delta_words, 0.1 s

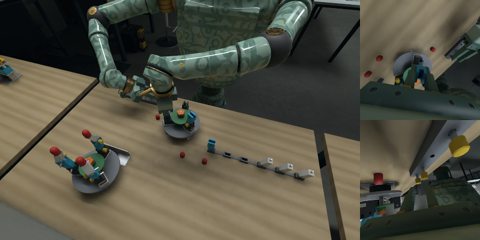R -125 551 592, 81 57 15, -18 0 98, 26. L -65 467 419, -4 98 22, -18 -22 96, 20. Base. Camera 615, -1 79 62, 100 2 0

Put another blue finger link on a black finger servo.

R down 4 L away 2 tipnear 5 tipright 1 close 20 B500500500
